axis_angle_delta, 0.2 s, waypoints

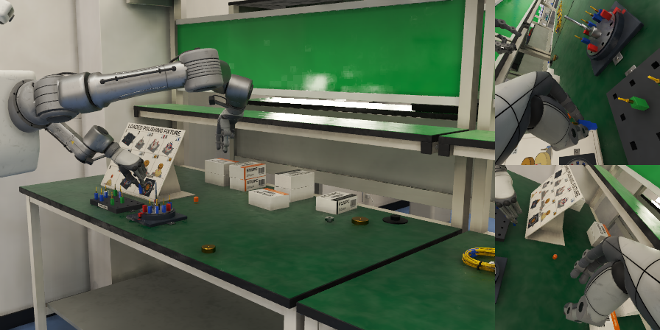R 661 -395 242, -5 8 -100, 75 66 2, 40, tips 14 23 134, 26 79 135, 7 79 135, -11 43 71. L 654 -36 77, 48 -11 -87, 7 99 -9, 0, tips 17 -40 134, 18 -62 135, 7 -49 67, -12 -47 60. Base. Camera -944 -1372 515, 86 47 -18, 48 -88 0

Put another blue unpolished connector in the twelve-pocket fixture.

right position: 0.0 0.0 0.0; gripper: 4.0; thumb: 0.0 -0.1 0.0; index: 0.0 0.0 0.0; middle: 0.0 0.0 0.0; ring: 0.0 0.0 0.0
left position: 0.5 -3.2 0.5; rotation: 0.03 -0.04 1.00 9.5; thumb: 0.5 -3.9 -2.2; index: 0.8 4.0 -2.5; middle: 0.0 0.0 0.0; ring: 0.0 0.0 0.0
base: 0.0 0.0 0.0
